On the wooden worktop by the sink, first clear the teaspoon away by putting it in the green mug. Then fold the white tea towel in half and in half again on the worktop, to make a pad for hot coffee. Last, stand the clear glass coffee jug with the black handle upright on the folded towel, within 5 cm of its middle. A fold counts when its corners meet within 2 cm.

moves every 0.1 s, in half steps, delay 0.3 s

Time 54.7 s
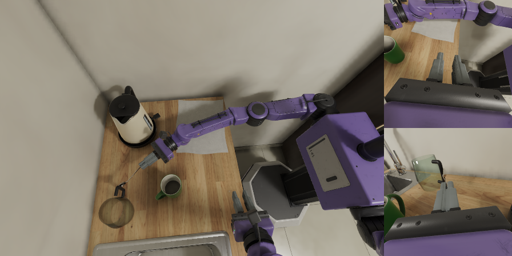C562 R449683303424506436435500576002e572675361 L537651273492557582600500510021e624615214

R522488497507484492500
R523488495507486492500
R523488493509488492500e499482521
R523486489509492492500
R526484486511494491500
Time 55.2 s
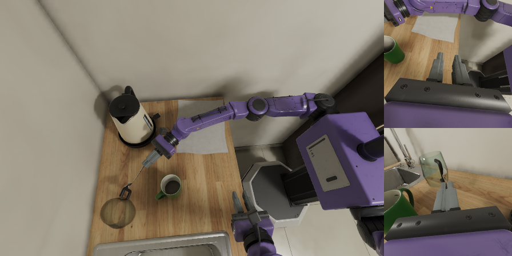C562 R453681303432512427427500568002e571672366 L537651273492557582600500510021e624615214

R527480482512498489500
R529482478515498488500
R525480477515500488500
R524480474515500488500
R522480474515500488500
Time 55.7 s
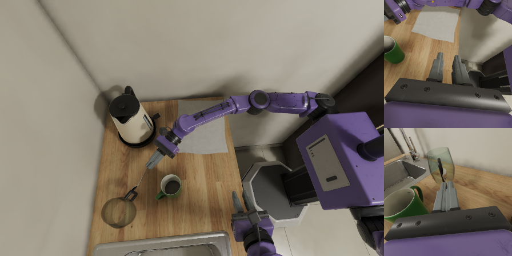C562 R458678301437522426424500565002e571666370 L537651273492557582600500510021e624615214

R522482472515500488500
R522482472513500487500
R521484469512500489500
R520486471510500491500
R519490468508500494500
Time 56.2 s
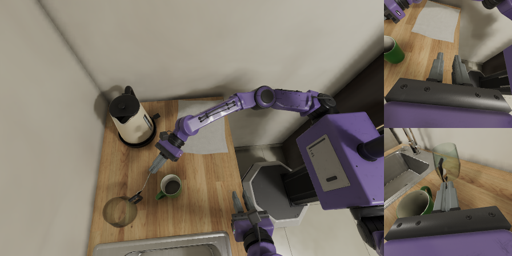C562 R463674295439535429424500565002e573657369 L537651273492557582600500510021e624615214

R518492470506500496500
R517494468
R517496470
R517498470501498498500
R513498475
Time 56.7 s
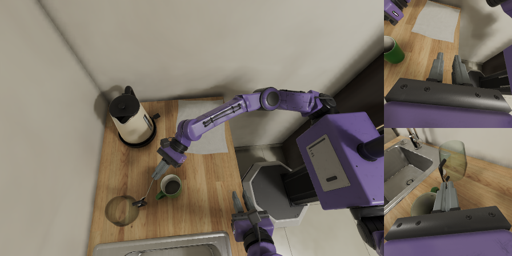C562 R467672289441542431424500565002e574651364 L537651273492557582600500510021e624615214

R511498480
hold
R504500495500500500500
hold
hold
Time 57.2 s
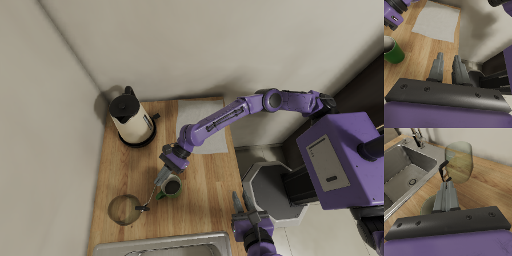C562 R469671284442543431424500565002e575650361 L537651273492557582600500510021e624615214

hold
R503500497
R506500494
R512500489
R515498486
R518498485
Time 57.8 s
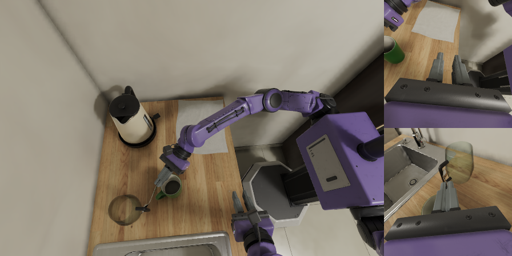C562 R470672283442543431424500565002e575649361 L537651273492557582600500510021e624615214

R517496487
R516494497
R516490510
R520484523
R525480532
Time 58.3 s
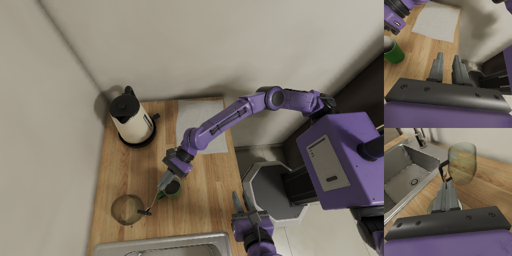C562 R472671281441543432424500565002e576647362 L537651273492557582600500510021e624615214

R529472533503498503500
R531466532510498508500e521458543
R533456526522494516500e528450529
R535446520534490524500e533444513
R535444514547482531500e535446501
